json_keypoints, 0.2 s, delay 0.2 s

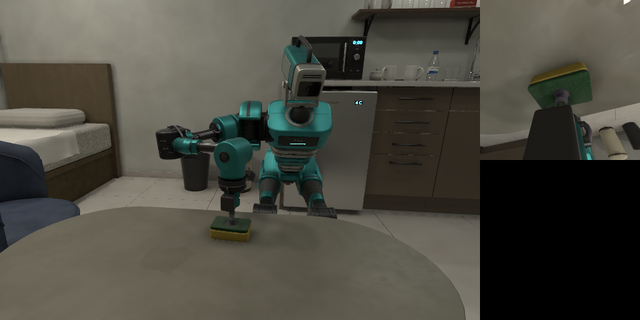R 557 -188 526, 0 0 -100, -17 -99 0, 40. Camera 1193 -102 863, -96 -10 -25, -11 99 1
{"arm": {"points": [556.6, -188.2, 646.2, 561.8, -158.3, 526.3, 551.6, -217.5, 526.1]}}

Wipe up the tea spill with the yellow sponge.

{"arm": {"points": [556.5, -188.4, 704.1, 562.0, -158.4, 584.2, 550.9, -217.4, 583.9]}}
